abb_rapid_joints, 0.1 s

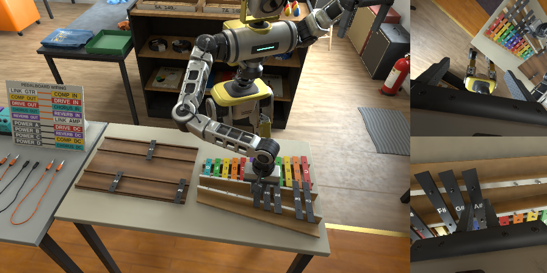R joints 66 34 -70 80 -109 92 70, 508 -196 70, -3 1 -100, -47 -88 0, 21. L joints 146 21 -106 68 -42 115 -129, 384 122 537, 0 0 -100, 0 -100 0, 110. Torso joints 443. Base. Camera 944 -542 852, -67 24 -70, 34 94 0
T_ROB_R: MoveAbsJ [65.7,34.5,-70.2,79.7,-108.9,92.4,69.7], vmax, fine, tool0;
T_ROB_R: g_MoveTo 21.4;
T_ROB_L: MoveAbsJ [146.5,20.8,-105.6,67.9,-42.4,114.8,-129.4], vmax, fine, tool0;
T_ROB_L: g_MoveTo 110.0;
Set_torso [443.0];
Set_base [0.0,0.0,0.0];

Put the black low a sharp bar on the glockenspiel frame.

T_ROB_R: MoveAbsJ [65.6,34.5,-70.2,79.6,-108.9,92.3,69.7], vmax, fine, tool0;
T_ROB_R: g_MoveTo 36.4;
T_ROB_L: MoveAbsJ [146.5,20.8,-105.6,67.8,-42.4,114.9,-129.4], vmax, fine, tool0;
Set_base [0.0,-0.1,0.0];
